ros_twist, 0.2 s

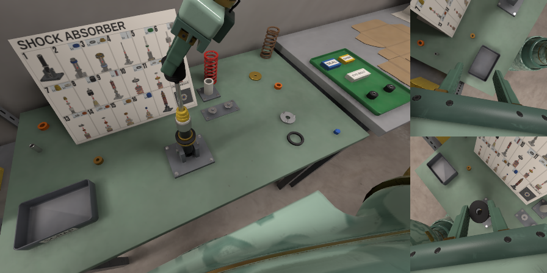R 441 -82 360, 26 48 -84, 88 -48 0, 34. L 454 327 364, 11 -33 -94, -96 -29 -1, 56. Camera 163 -27 544, 50 -21 -84, -39 -92 0

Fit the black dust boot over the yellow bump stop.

right_twist: {linear: {x: -0.003, y: -0.002, z: -0.072}, angular: {x: 0.00, y: 0.00, z: 0.00}}
right_gripper: {position: 0.033}
left_twist: {linear: {x: 0.000, y: 0.000, z: 0.000}, angular: {x: 0.00, y: 0.00, z: 0.00}}
left_gripper: {position: 0.056}
